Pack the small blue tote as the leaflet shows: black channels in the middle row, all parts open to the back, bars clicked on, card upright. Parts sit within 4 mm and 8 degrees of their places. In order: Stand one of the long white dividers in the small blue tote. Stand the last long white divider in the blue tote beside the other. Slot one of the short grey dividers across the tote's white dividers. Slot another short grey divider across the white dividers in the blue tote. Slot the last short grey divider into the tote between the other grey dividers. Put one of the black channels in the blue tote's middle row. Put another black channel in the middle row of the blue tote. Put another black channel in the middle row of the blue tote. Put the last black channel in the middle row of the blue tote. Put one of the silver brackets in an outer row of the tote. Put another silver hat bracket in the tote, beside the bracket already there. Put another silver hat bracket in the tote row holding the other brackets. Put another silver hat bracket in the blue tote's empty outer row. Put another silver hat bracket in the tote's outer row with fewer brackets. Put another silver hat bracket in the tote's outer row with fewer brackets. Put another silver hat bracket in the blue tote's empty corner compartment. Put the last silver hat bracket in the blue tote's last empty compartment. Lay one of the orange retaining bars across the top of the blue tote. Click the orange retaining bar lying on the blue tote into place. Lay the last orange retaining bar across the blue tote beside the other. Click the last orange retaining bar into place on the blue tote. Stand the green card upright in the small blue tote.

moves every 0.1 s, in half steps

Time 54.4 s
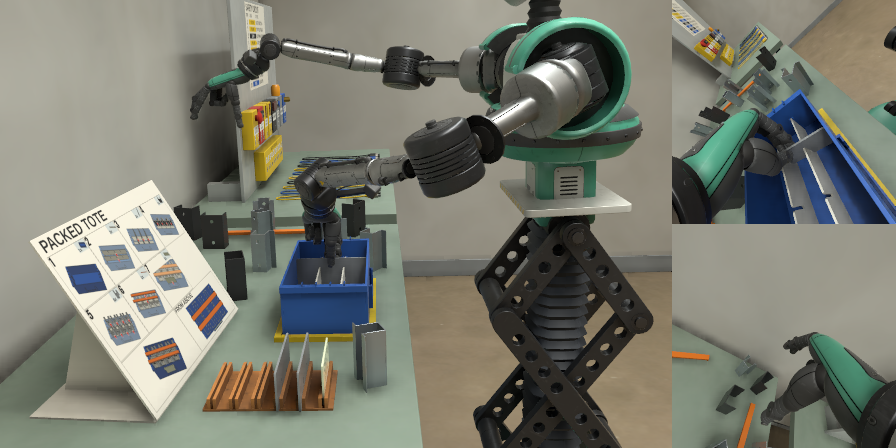C515 R424546690480598503403479513096t515488623i523606624m506606625r490540566l479539559e540521693 L494610591500600506494506400000t515460624i527450625m507449625r490457556l478458551e537544498

L503530499i494513494
L501520498t503464479i493510495
Lt503464480i494514494
Li496520490
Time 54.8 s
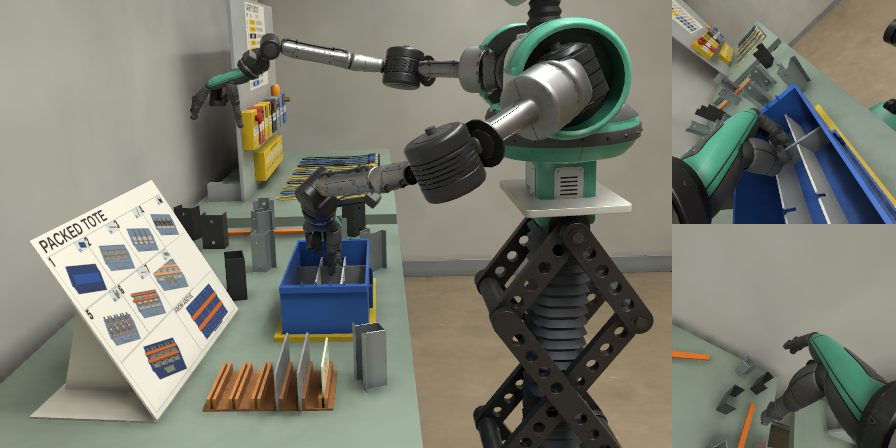C515 R424546690480598503403479513096t515488623i523606624m506606625r490540566l479539559e540521693 L494614591500600506493506400000t514460623i525448626m507448626r490457556l478458551e537546499

Li495518491
Lt504465480i494516492
Lt503472486i497513494m498516490
L500500500t501490496i500505498m499506497
L500502500t500501500i501500500m500499500
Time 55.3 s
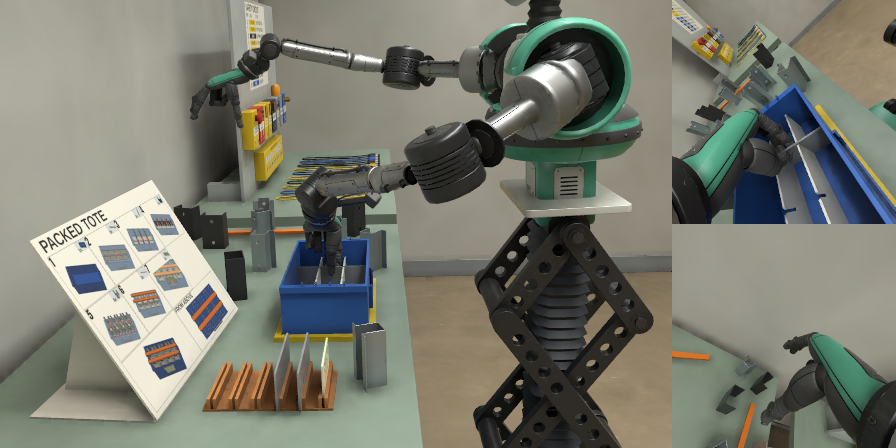C515 R424546690480598503403479513096t515488623i523606624m506606625r490540566l479539559e540521693 L494614591499600506493506400000t514461624i525448625m506448626r490457556l478458551e537546499

Lt500501500i500499500
Lt500501500i500498500m500498500
Lt500501500i500497500m500498500
Lt500505500i501493500m500493500r500501502l500501501
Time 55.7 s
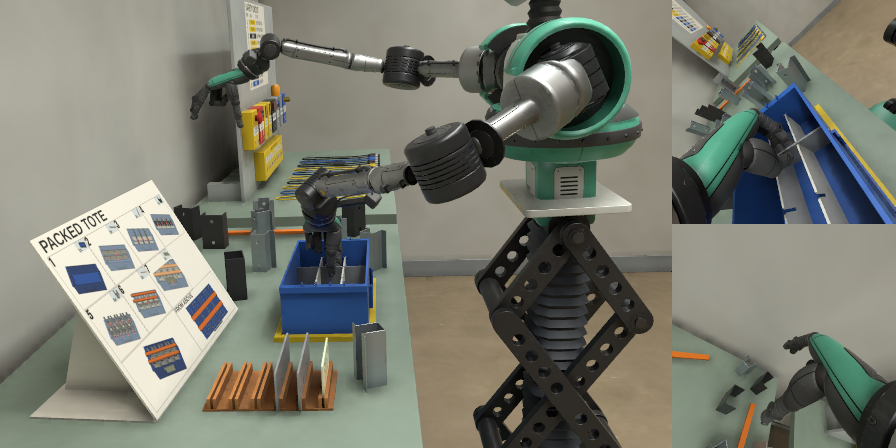C515 R424546690480598503403479513096t515488623i523606624m506606625r490540566l479539559e540521693 L494614591499600506493505400003t514463624i525445626m506445626r490457556l478458551e537546499

Lt500506500i499493500m500493500r500503503
L500496500t501504501i499496500r500502506l500501504
L500480500t501500501m500498500r500501504l501503505
L500462500r500500503l501501506
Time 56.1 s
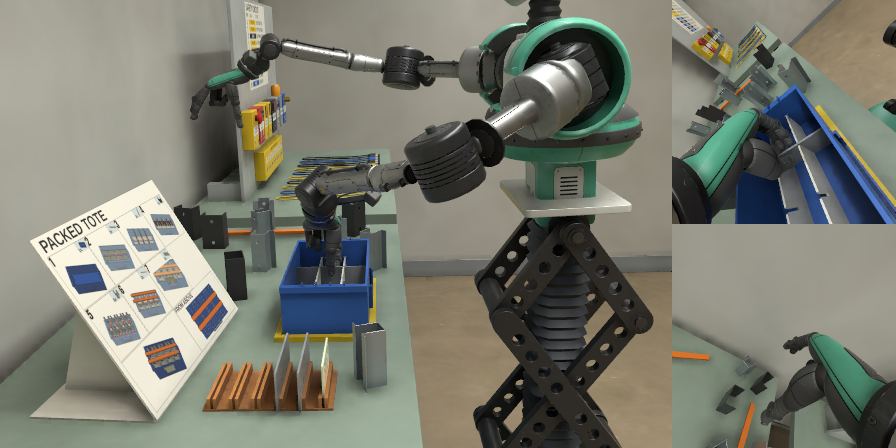C515 R424546690480598503403479513096t515488623i523606624m506606625r490540566l479539559e540521693 L494612591499600506493506400013t515467625i524440626m506439626r490460561l478461555e537546498

L500446500t500499500r500499504e498474489
L500438500l500499503e495470489
L500446500l500500502e496474492
L502462501r500500502
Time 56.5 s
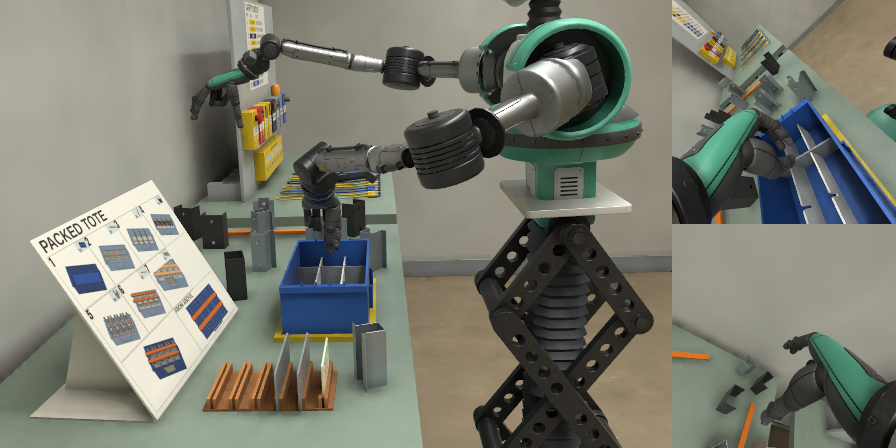C515 R424546690480598503403479513096t515488623i523606624m506606625r490540566l479539559e540521693 L494601591499600505493505400012t515467625i524440626m506439626r490459565l478461559e537541496

hold
L500494500r500501501
hold
L500498500
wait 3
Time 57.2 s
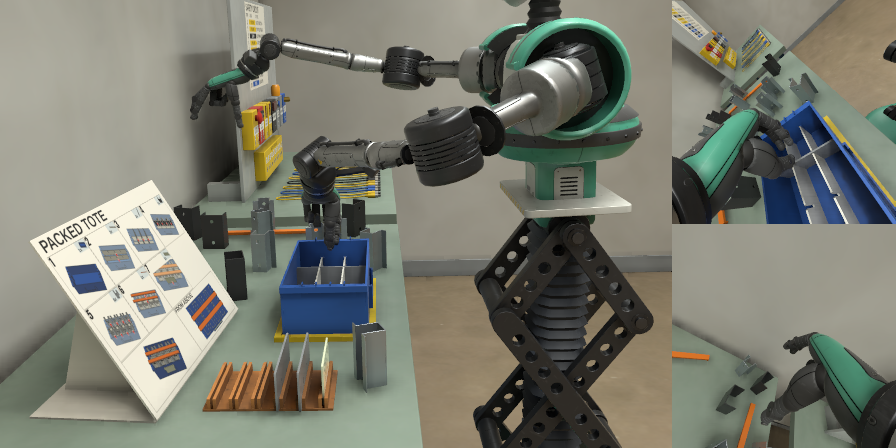C515 R424546690480598503403479513096t515488623i523606624m506606625r490540566l479539559e540521693 L494600591499600505493505400012t515467625i524440626m506439626r490460566l478461559e536540496

L500478493500496500500t500505500i500495500m500495500
L497456479498490499500t500506500i500494500
L490452444498474499500
L485468412498460499500
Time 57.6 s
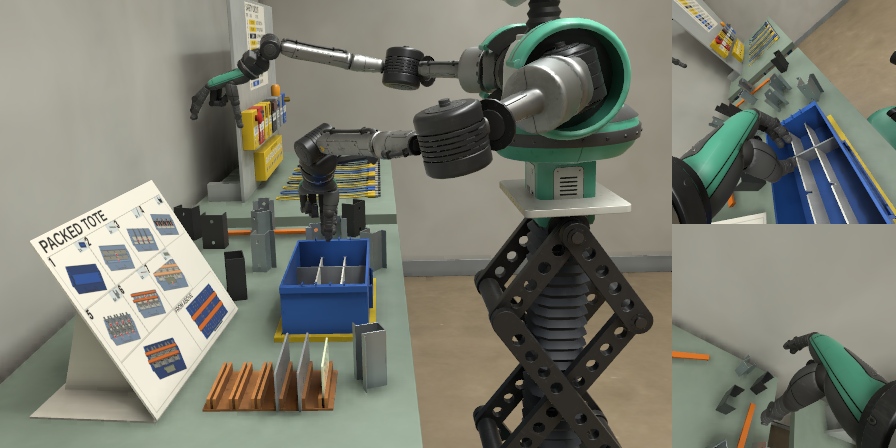C515 R424546690480598503403479513096t515488623i523606624m506606625r490540566l479539559e540521693 L493593584499600504505504400023t515472625i524434626m506434626r490460566l478461559e539537492

L482484388498450499500
L481492383498448499500e572472433
L479498382498448499500e571470442
L478498383498448499500
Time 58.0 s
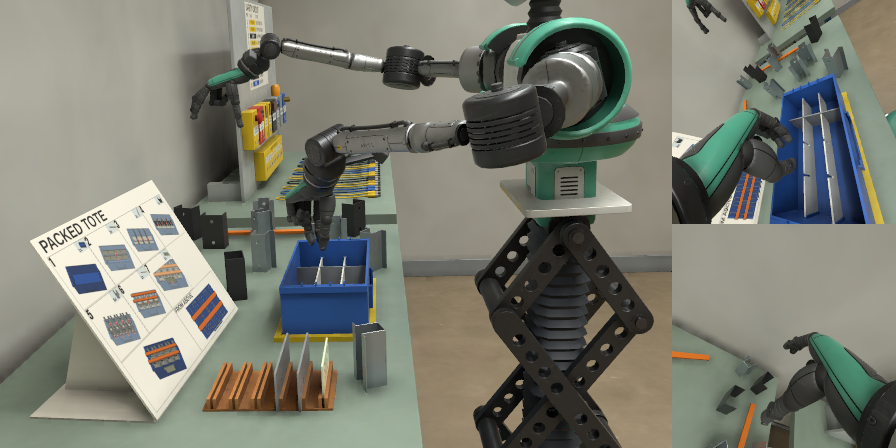C515 R424546689480598503403479513096t515488623i523606624m506606625r490540566l479539559e540521693 L489591560498600503540504409024t515473625i524434626m506434626r490460566l478461559e553531478

L480502384497446498500
L478500383497446498500
L479500382498446499500
L479498382498448499500
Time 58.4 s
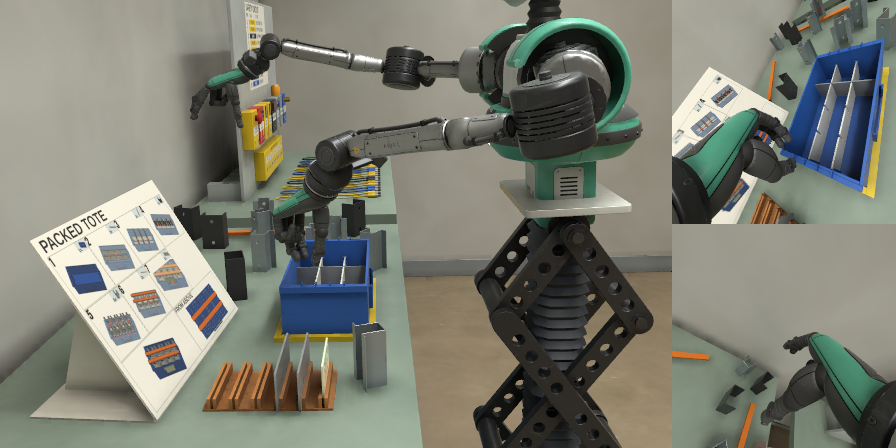C515 R424546690480598503403479513096t515488623i523606624m506606625r490540566l479539559e540521693 L484592537499600502571502430024t515473625i524434626m506434626r490460566l478461559e567528471

L481498383497448498500
L478498383497446498500
L479498382498446499500
L478500383498446499500
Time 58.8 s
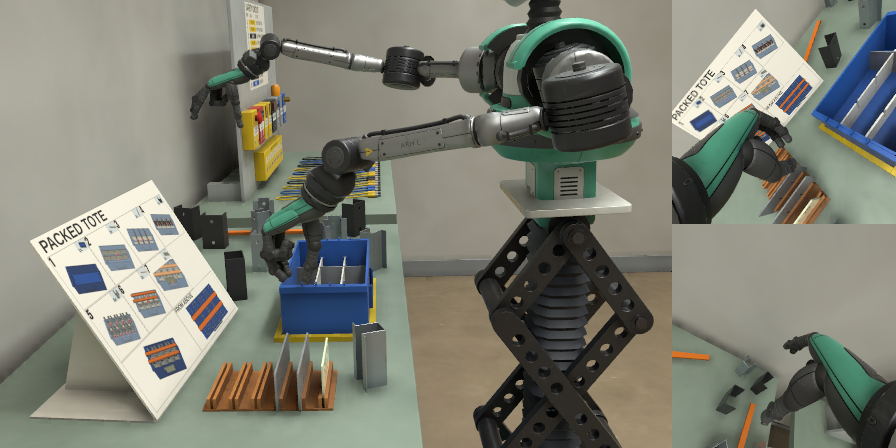C515 R424546690480598503403479513096t515488623i523606624m506606625r490540566l479539559e540521693 L480591513500600500592500460024t515473625i524434626m506434626r490460566l478461559e576525468

L481504383498448499500
L481514390497450498500
L484542414498460499500
L490570444498474499500
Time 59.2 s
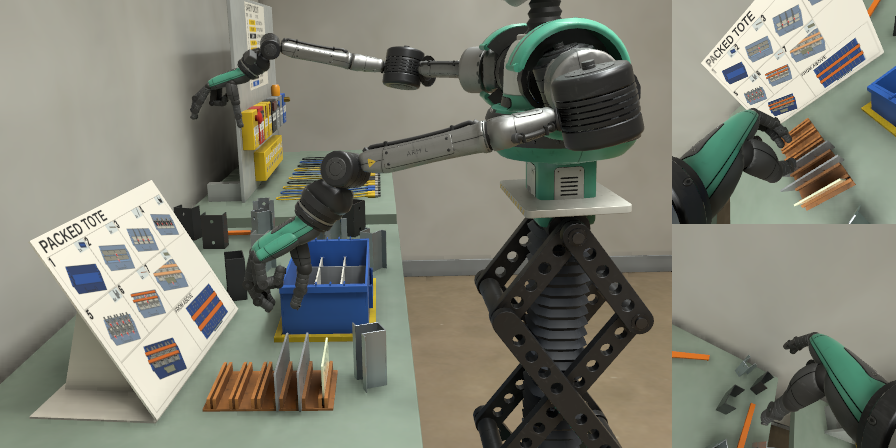C515 R424546689480598503403479513096t515488623i523606624m506606625r490540566l479539559e540521693 L477597493501600500600499491024t515473625i524434626m506434626r490460566l478461559e579525467

L496572473498488499500
L498554492
L500526500
hold
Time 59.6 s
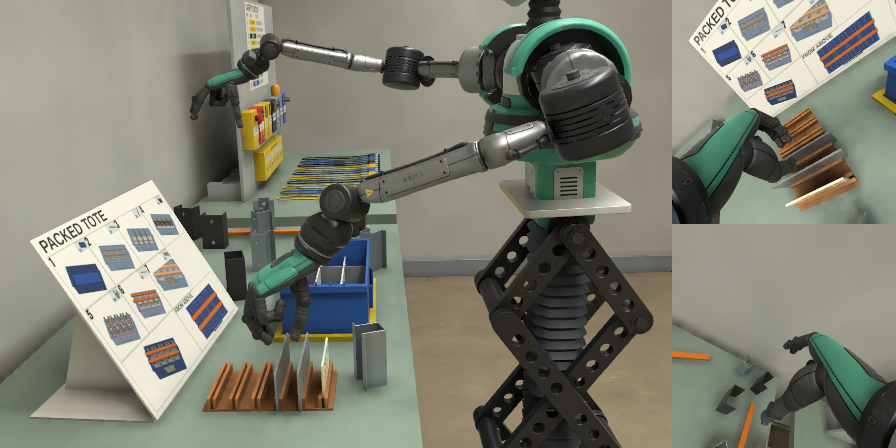C515 R424546690480598503403479513096t515488623i523606624m506606625r490540566l479539559e540521693 L476606491502600499600498494024t515473625i524434626m506434626r490460566l478461559e576527468

hold
L502500501
hold
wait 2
L499514502t500494500i500506500m500506500
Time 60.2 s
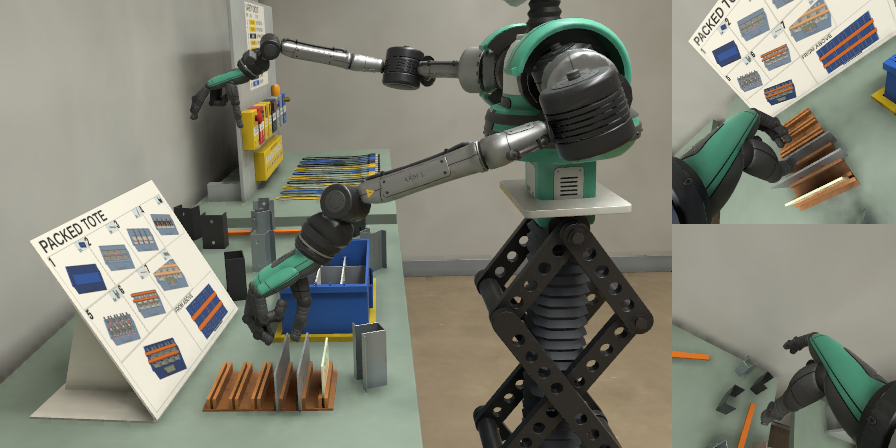C515 R424546690480598503403479513096t515488623i523606624m506606625r490540566l479539559e540521693 L476606491501600499600498494024t515473625i524434626m506434626r490460566l478461559e576527468

L498530503
L499542502t500494500i500506500m500506500
L500538500t500495500i500506500m500506500
L500526500t500495500i500506500m500506500
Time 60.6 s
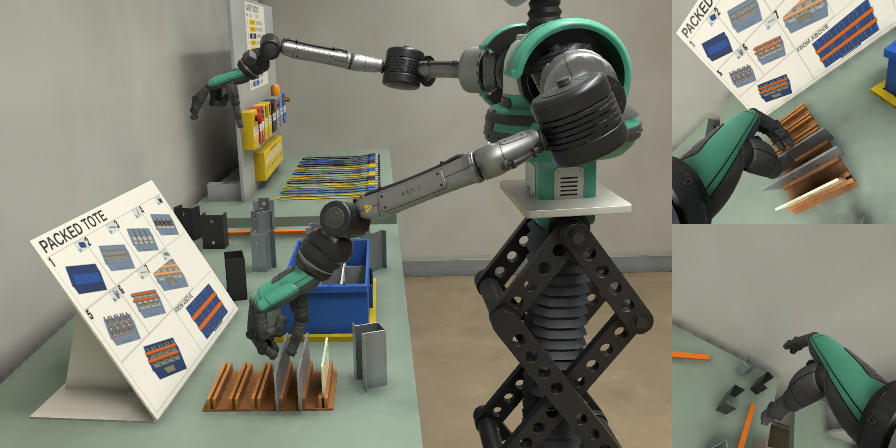C515 R424546690480598503403479513096t515488623i523606624m506606625r490540566l479539559e540521693 L476613492502600499600498494010t515466625i524441626m506441626r490460566l478461559e574529469

Lt500495500i500506500m500506500
Lt500495499i500507499m500506499
Lt500495499
Lt501492497i499504498m499505497
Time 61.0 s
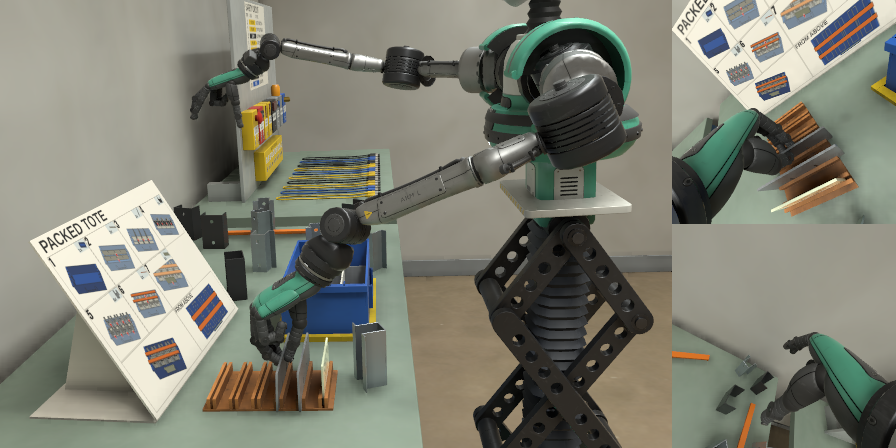C515 R424546690480598503403479513096t515488623i523606624m506606625r490540566l479539559e540521693 L476614492501600499600498494000t515462625i525447626m507447626r490460566l478461559e573530469

Lt503477490i496511495m499511493r500499498l501500498
Lt505464480i495517491m498517489r500500497
Lt506461477i495519490m498519488l501499497
Lt506463478i496520490r500500497
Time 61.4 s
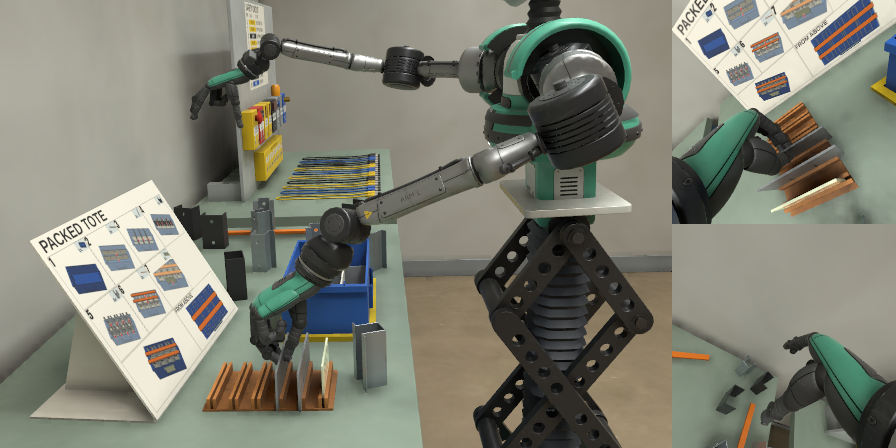C515 R424546690480598503403479513096t515488623i523606624m506606625r490540566l479539559e540521693 L476614492501600499600499494000t515459623i521448625m507448625r490460563l479460557e573530469

L503496499r500500497l501500498
L503480499l500500498
L500462500r500500497l500500498
L500442500
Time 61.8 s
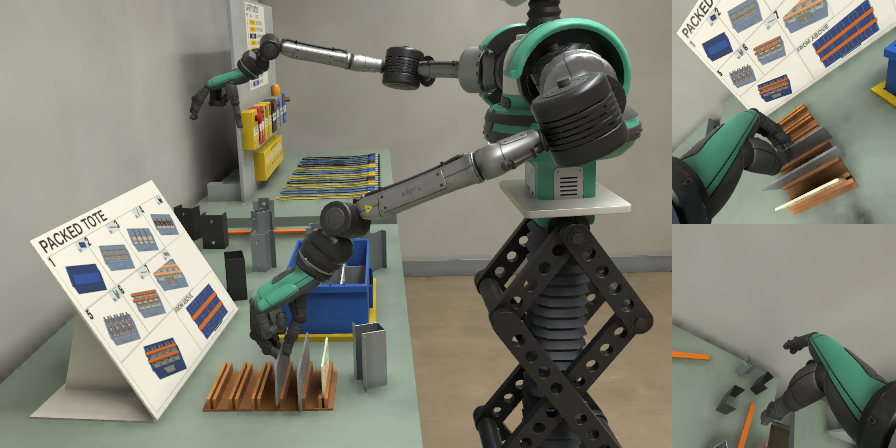C515 R423546689480598503403479513096t515488623i523606624m506606625r490540566l479539559e540521693 L476611492501600499600499494000t515459623i524448625m506448625r490460560l479460555e575529468

L502434501r500499497l500499498
L500438500
L499452502
L499476502t505464479r500499498l500499498
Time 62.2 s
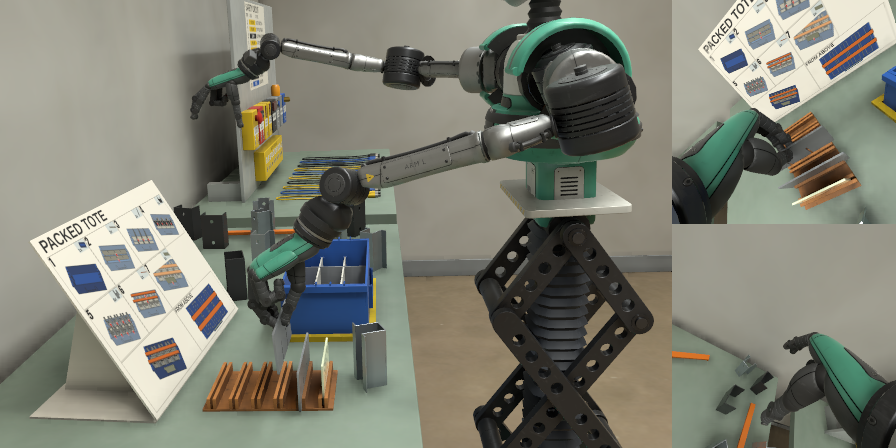C515 R424546690480598503403479513096t515488623i523606624m506606625r490540566l479539559e540521693 L476599492501600499600499494000t515459623i524448625m506448625r490459558l479459553e578526467

L500490500
hold
Lr499498499
L500500500
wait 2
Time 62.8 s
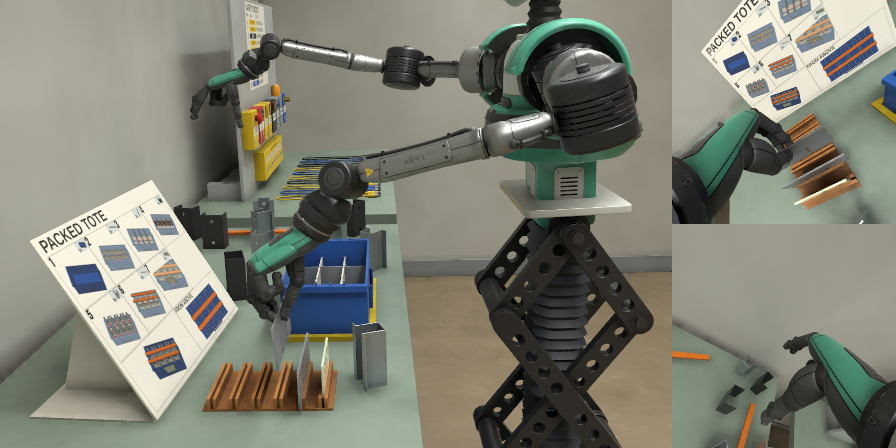C515 R424546690480598503403479513096t515488623i523606624m506606625r490540566l479539559e540521693 L476598492501600499600498494000t515459623i524448625m506448625r490457556l478458551e578526467

L500480500
L502456501
L503426509502504501500
L507416522502514501500
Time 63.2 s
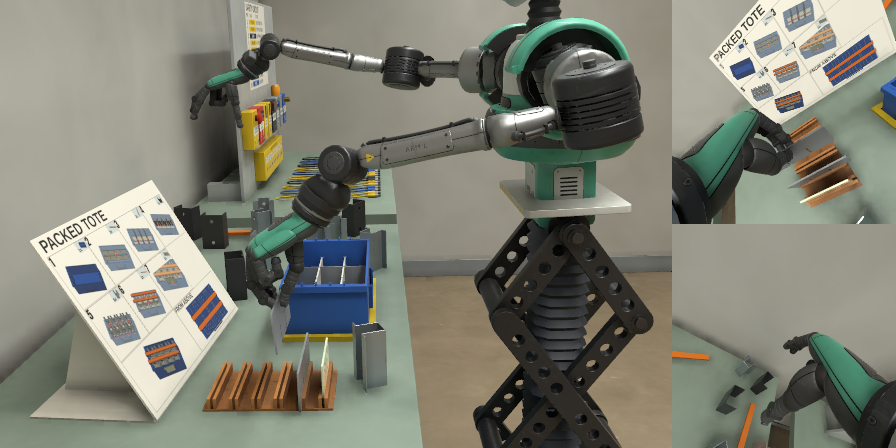C515 R424546689480598503403479513096t515488623i523606624m506606625r490540566l479539559e540521693 L476591492501600499600499493000t515459623i524448625m506448625r490457556l478458551e579524467

L512432547501532503500
L517462570501550503500
L520486584502560504500
L521496587502562504500
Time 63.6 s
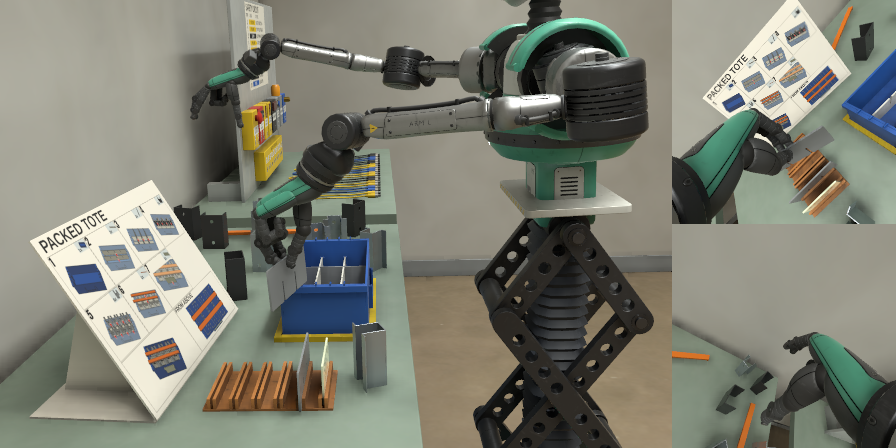C515 R424546690480598503403479513096t515488623i523606624m506606625r490540566l479539559e540521693 L479581504499600500593501464000t515459623i524448625m506448625r490457556l478458551e581523467

L522500588502562504500
L521500590503562502500
L522500588503562502500e468504505
L522500588505562503500e462504510
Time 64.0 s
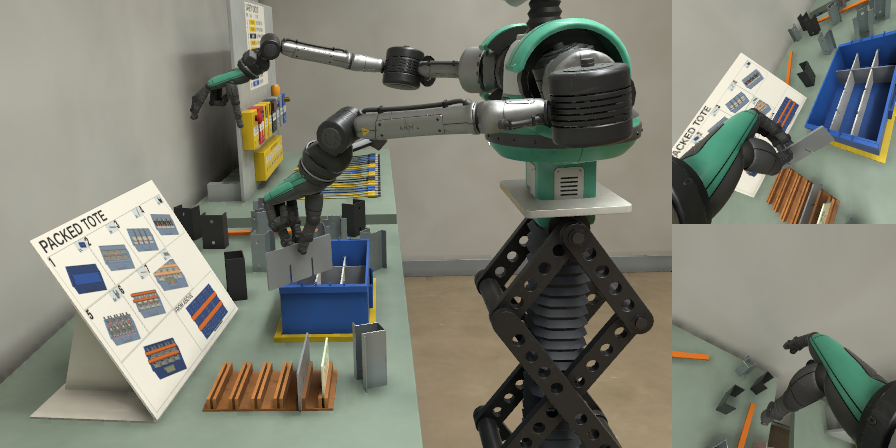C515 R424546690480598503403479513096t515488623i523606624m506606625r490540566l479539559e540521693 L484581522497600502570504429000t515459623i524448625m506448625r490457556l478458551e576525468

L521498587505560503500e458504512
L522502588504560501500
L521500587504562501500
L521500587504562501500
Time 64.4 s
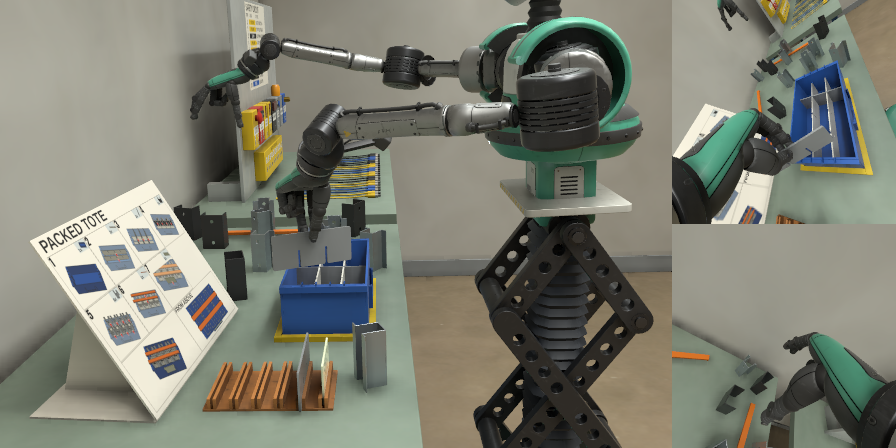C515 R424546690480598503403479513096t515488623i523606624m506606625r490540566l479539559e540521693 L488581540497600506534507406000t515459623i524448625m506448625r490457556l478458551e566526471

L520504584504560501500
L519510578504554501500
L513524555504538501500
L509532530503522499500
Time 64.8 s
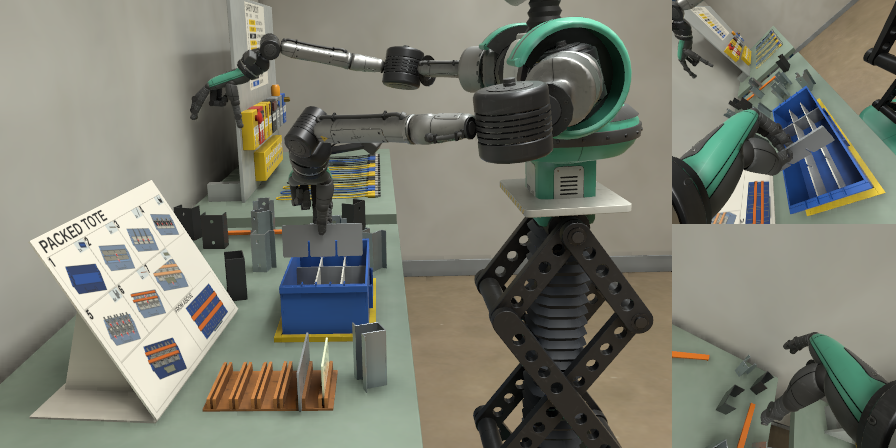C515 R424546690480598503403479513096t515488623i523606624m506606625r490540566l479539559e540521693 L491583555499600510498510401000t515459623i524448625m506448625r490457556l478458551e555530477

L505524511
hold
hold
hold
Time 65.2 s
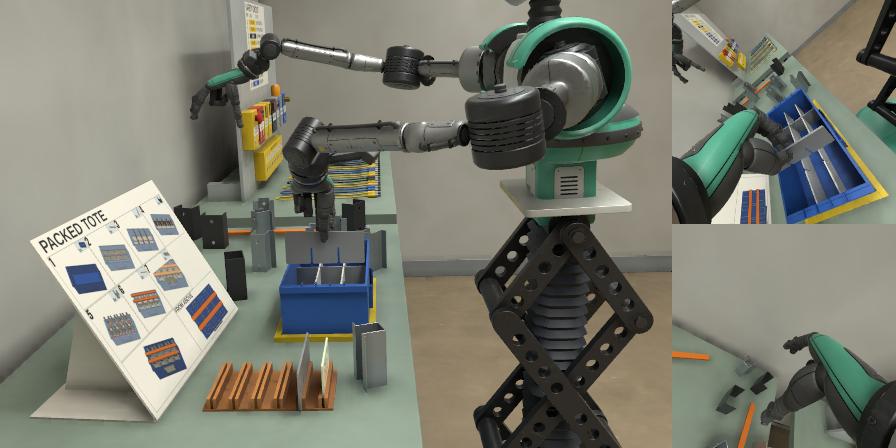C515 R424546690480598503403479513096t515488623i523606624m506606625r490540566l479539559e540521693 L492586556500599511495511401000t515459623i524448625m506448625r490457556l478458551e554532478

hold
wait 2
L501504498498500506500
L503508499498500511500
L504508501498500511500
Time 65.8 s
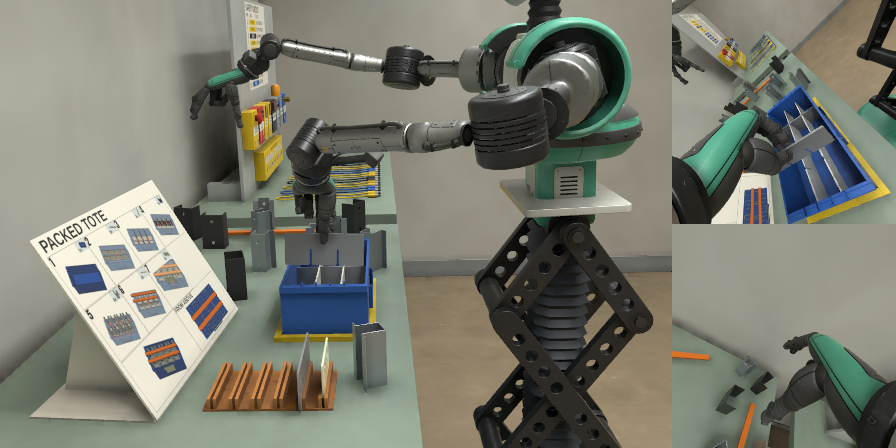C515 R424546690480598503403479513096t515488623i523606624m506606625r490540566l479539559e540521693 L492587556496599510494509401000t515459623i524448625m506448625r490457556l478458551e555532477

L504508501498500511500
L503510499
L503514499
L504512501
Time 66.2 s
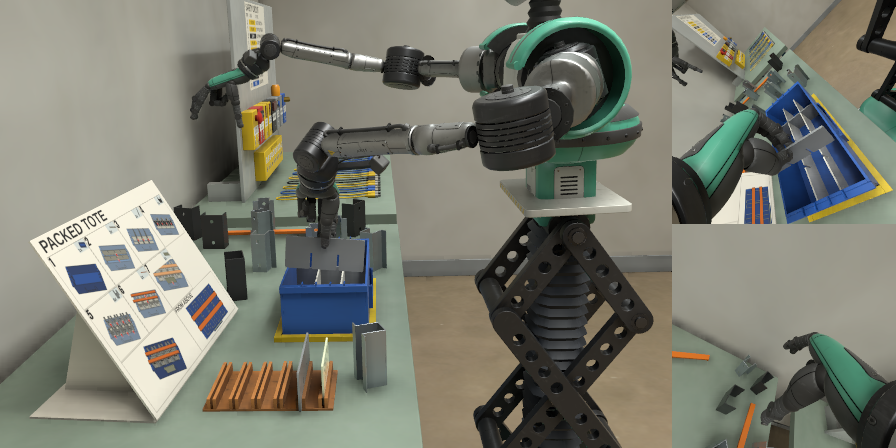C515 R424546690480598503403479513096t515488623i523606624m506606625r490540566l479539559e540521693 L492590556492599509494508401000t515459623i524448625m506448625r490457556l478458551e556532477

L507508500e501494498
L506510499499500497500
L500512500499500494500
L494520501500500490500
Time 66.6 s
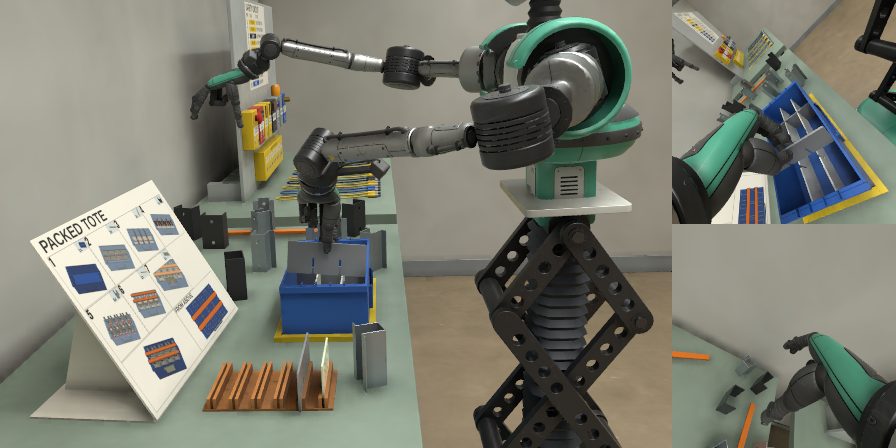C515 R424546690480598503403479513096t515488623i523606624m506606625r490540566l479539559e540521693 L493592556495600508494508400000t515459623i524448625m506448625r490457556l478458551e556532477

L492524502501500488500t504465480i495520489
L493530500500500490500
L496532499
L498528499
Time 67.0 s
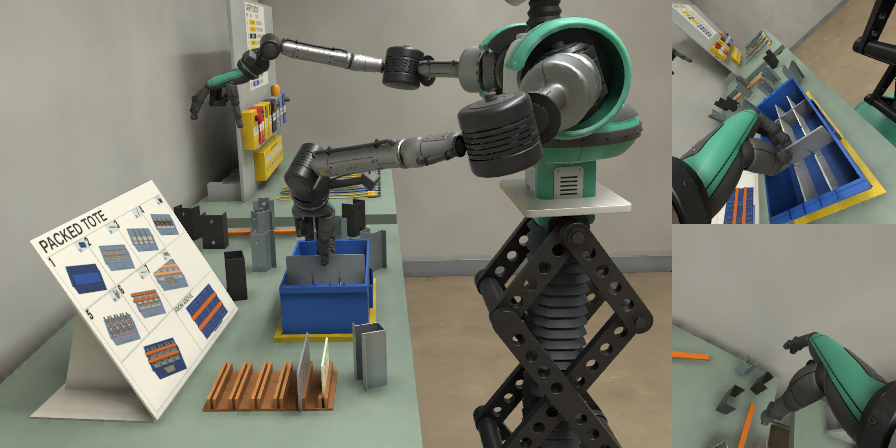C515 R424546690480598503403479513096t515488623i523606624m506606625r490540566l479539559e540521693 L492598556501600508495508400000t514459623i522448625m506448625r490457556l478458551e552534479

L500520500
L500510500
hold
hold
hold
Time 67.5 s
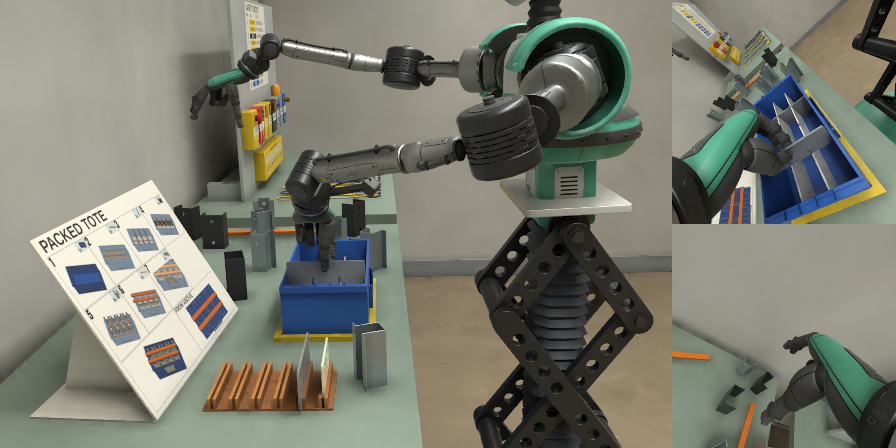C515 R424546690480598503403479513096t515488623i523606624m506606625r490540566l479539559e540521693 L492600556500600508495508400000t514459623i522448625m506448625r490457556l478458551e552535480

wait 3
L500512500
L502526501
L502534501500502500500
L502528501
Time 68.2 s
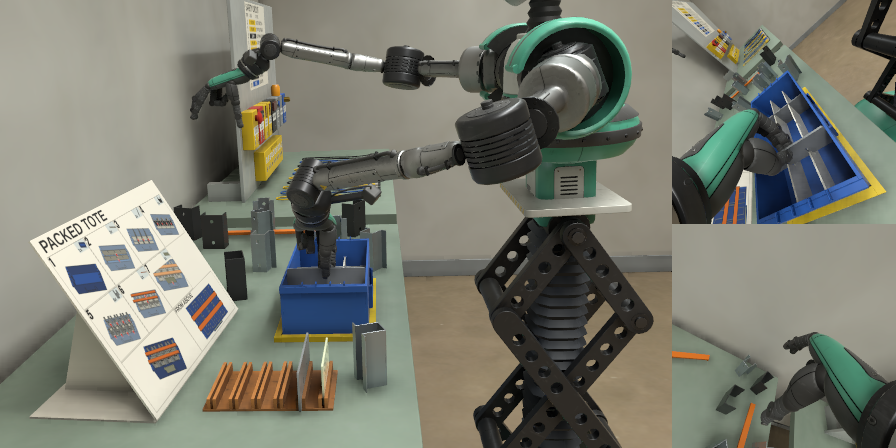C515 R424546690480598503403479513096t515488623i523606624m506606625r490540566l479539559e540521693 L492604556500600508494508400000t514459623i522448625m506448625r490457556l478458551e552537480

L502522501
L503516499
L501508498
hold
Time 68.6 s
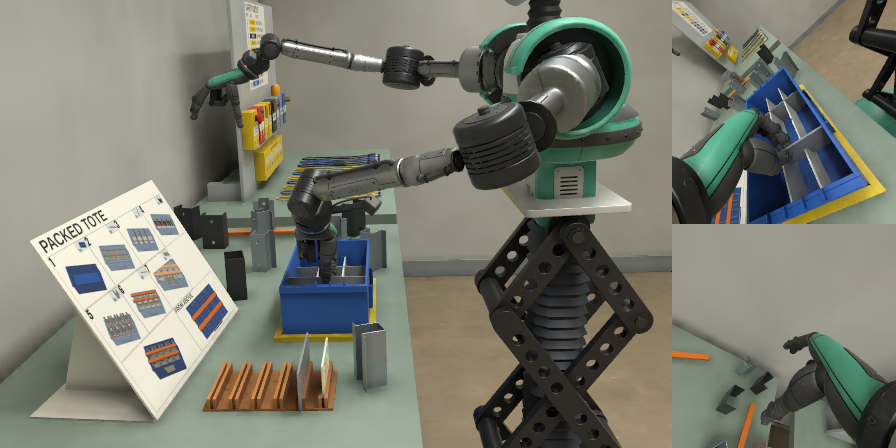C515 R424546690480598503403479513096t515488623i523606624m506606625r490540566l479539559e540521693 L492608556500600508494508401000t514459623i522448625m506448625r490457556l478458551e552538481

hold
hold
L500514500
L500528500
L502532501
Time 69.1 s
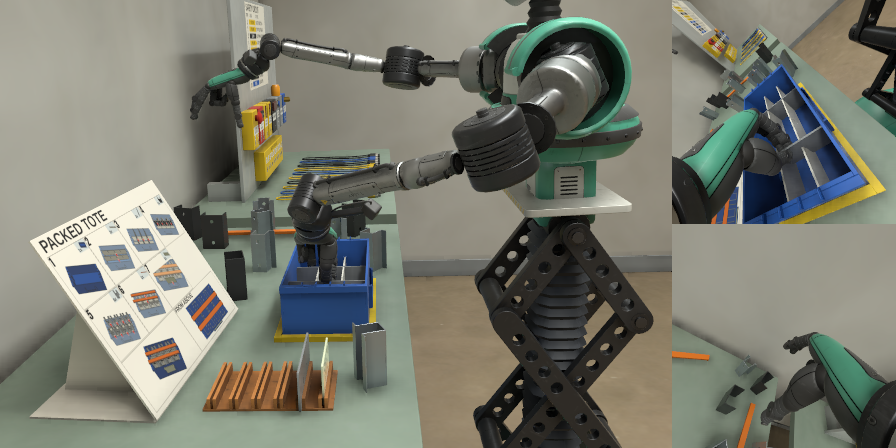C515 R424546690480598503403479513096t515488623i523606624m506606625r490540566l479539559e540521693 L492611556501600508494508401000t514459623i522448625m506448625r490457556l478458551e551539482

L500524500
L500514500
hold
hold
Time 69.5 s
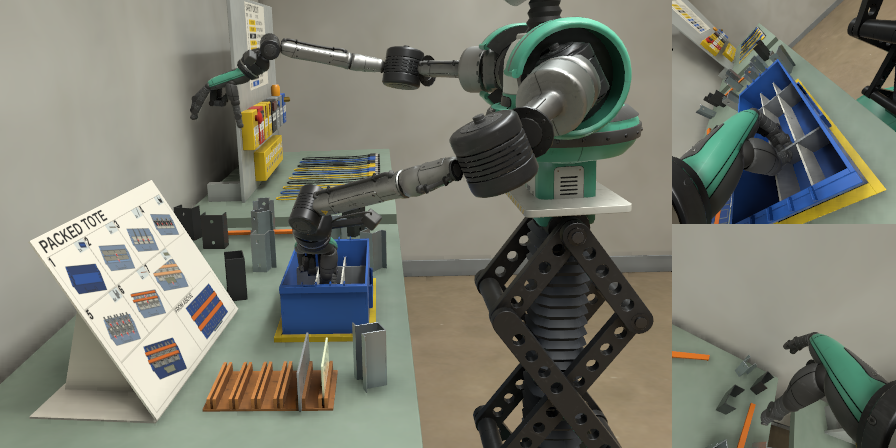C515 R424546690480598503403479513096t515488623i523606624m506606625r490540566l479539559e540521693 L492614556500600508494508401000t514459623i522448625m506448625r490457556l478458551e551541482

Lt503473487i497516493m499515492
L500500500t501490497i499505498m500505498
Lt500501500i500499500m500499500
Lt500501500i499499500
Lt500501499i500498499m500498499
Lt500502499i500498499m500498499
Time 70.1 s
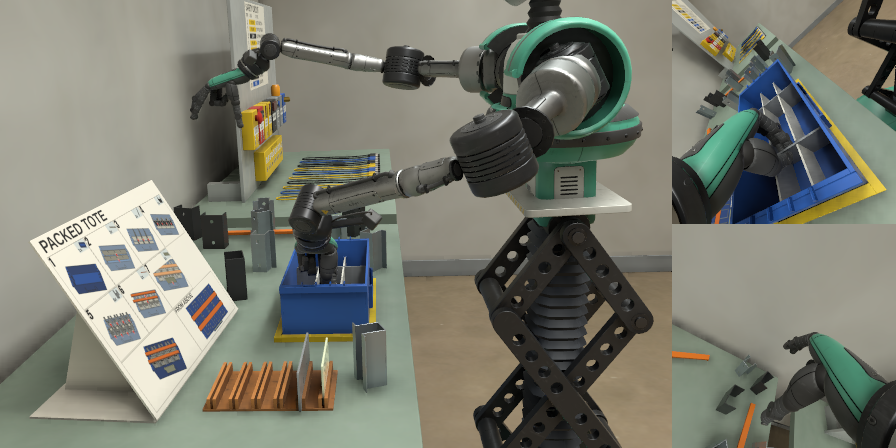C515 R424546690480598503403479513096t515488623i523606624m506606625r490540566l479539559e540521693 L492614556500600508494508401001t514462624i522446625m506446625r490457556l478458551e551541482

Lt500504500i500495500m500494500r500501501l500501501
L500498500t500505501i500495501r500501502l500500503
L500482500i501496501r500502506l500501504e498486496
L500462500t501502501r500501504l501503504
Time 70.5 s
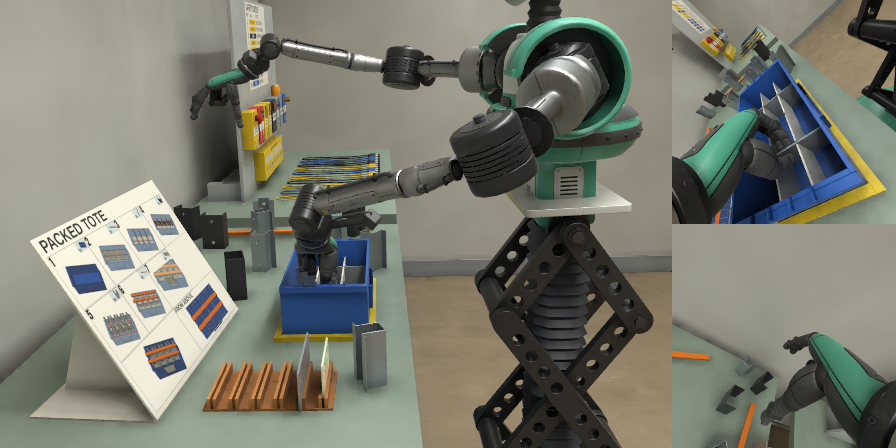C515 R424546690480598503403479513096t515488623i523606624m506606625r490540566l479539559e540521693 L492613556500600508494508401011t514466624i523440625m506440625r490458558l478459553e551540482

L502444501r500501507l501502505
L502438501r500501505l500500503
L500446500l500500503
L500464500
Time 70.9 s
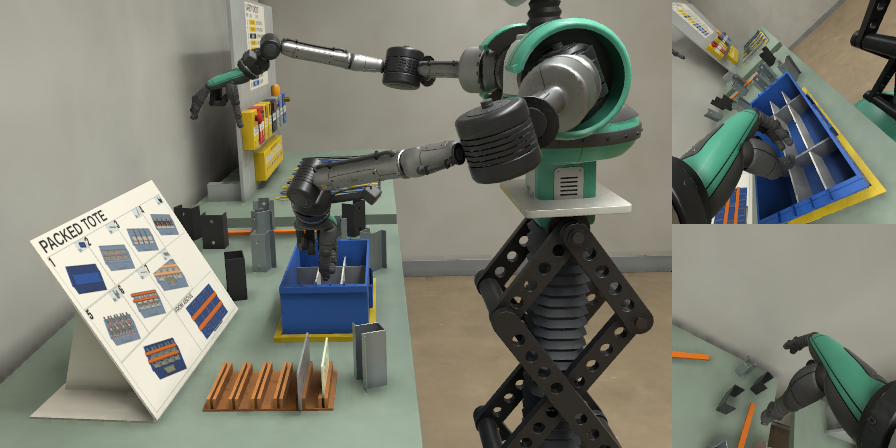C515 R424546690480598503403479513096t515488623i523606624m506606625r490540566l479539559e540521693 L492602556500600508494508401012t515467625i524440626m506440625r490460565l478460558e552536480

L500482500r500500501
Ll501500501
hold
hold
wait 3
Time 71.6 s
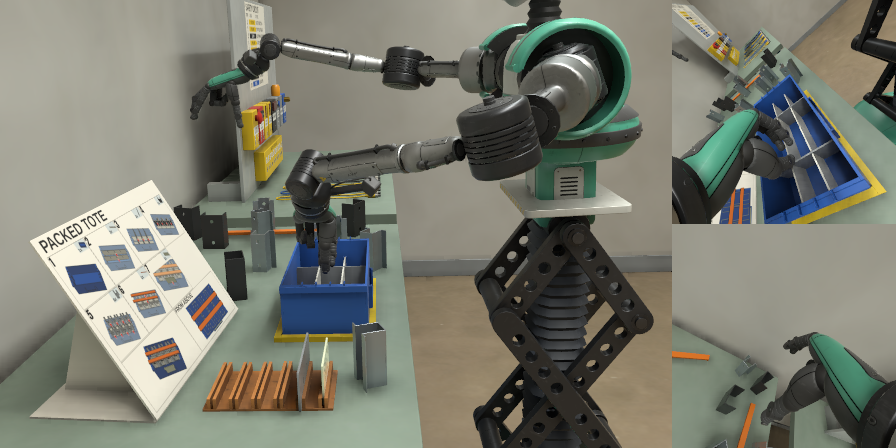C515 R424546690480598503403479513096t515488623i523606624m506606625r490540566l479539559e540521693 L492600556500600508494508401012t515467625i524440626m506440625r490460566l479461560e552535480

L501478496500496500500t500505500i500495500m500495500
L499458487500490500500t500506500i500494500m500494500
L495452461498474499500
L494464435498456499500
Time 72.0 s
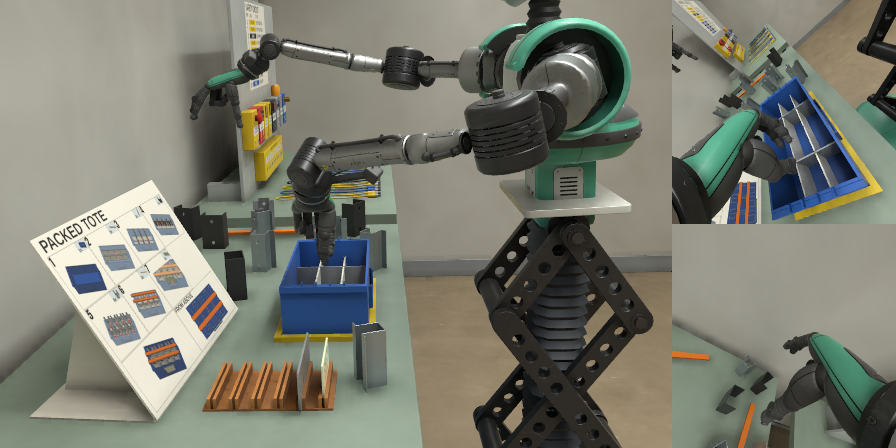C515 R424546690480598503403479513096t515488623i523606624m506606625r490540566l479539559e540521693 L492594553500600508502508400023t515472625i524435626m506434625r490460566l479461560e555533477

L492480417497444501500
L490492411496440499500
L489498410497438498500
L489500410497438498500
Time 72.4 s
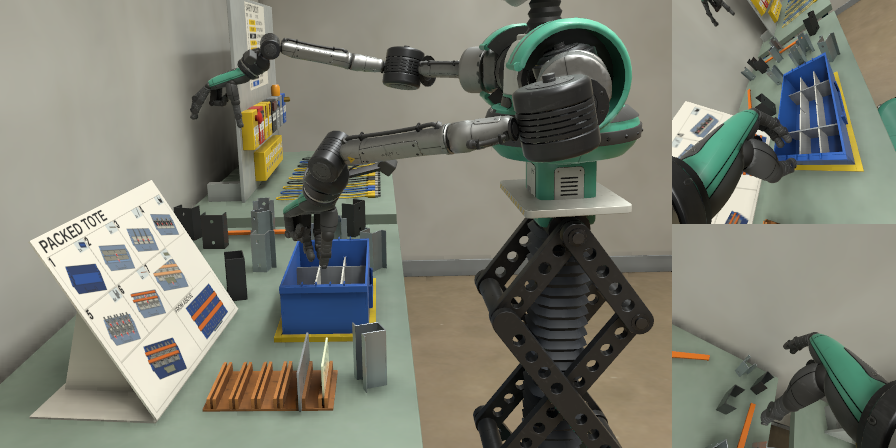C515 R424546689480598503403479513096t515488623i523606624m506606625r490540566l479539559e540521693 L490591536498600505541505409024t515473625i524434626m506434625r490460566l479461560e569528470

L490500411497438498500
L489498413497438498500
L489498413497438498500
L489498410497438498500
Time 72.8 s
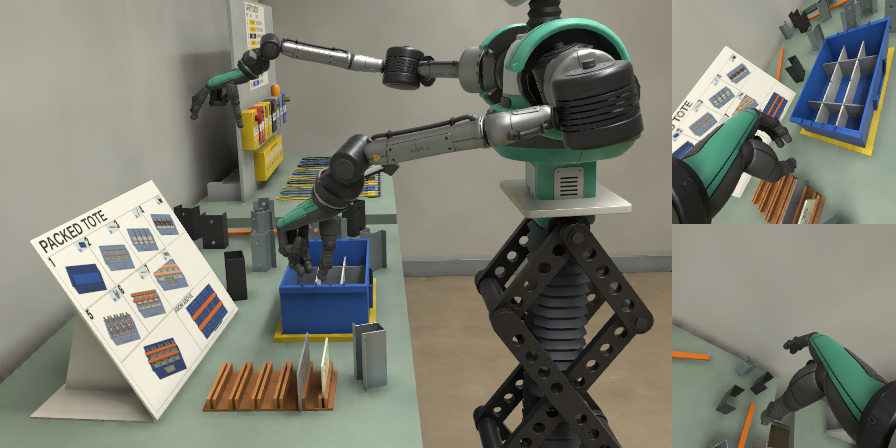C515 R424546690480598503403479513096t515488623i523606624m506606625r490540566l479539559e540521693 L487591518498600502576503435024t515473625i524434626m506434625r490460566l479461560e580524467

L489498410497438498500
L488500412497438498500
L488506412497438498500
L490518416499442497500
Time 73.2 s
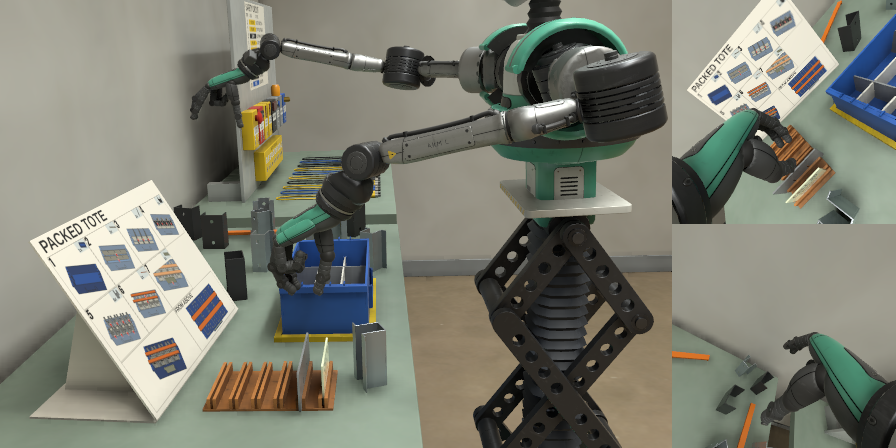C515 R424546690480598503403479513096t515488623i523606624m506606625r490540566l479539559e540521693 L485592500500600500596500472024t515473625i524434626m506434625r490460566l479461560e585522466

L492546437499456497500
L496572463498474499500
L497570486498488499500
L499548497
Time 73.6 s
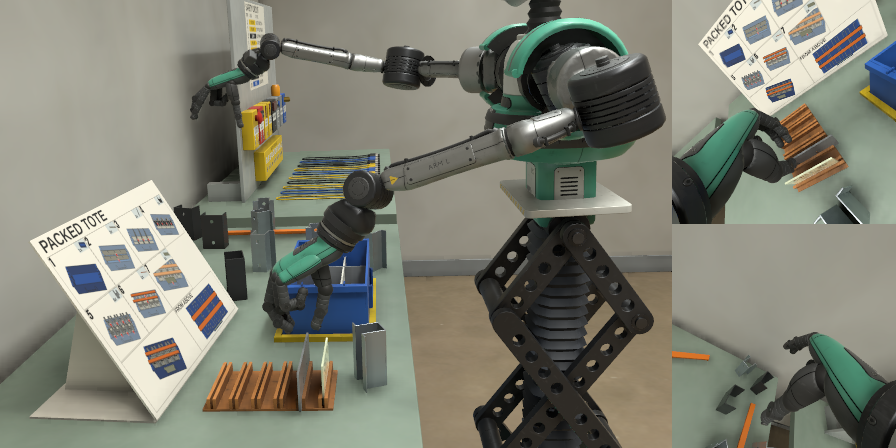C515 R424546689480598503403479513096t515488623i523606624m506606625r490540566l479539559e540521693 L484603491501600500600499494024t515473625i524434626m506434625r490460566l479461560e583524466

L502524501
hold
hold
L500498500
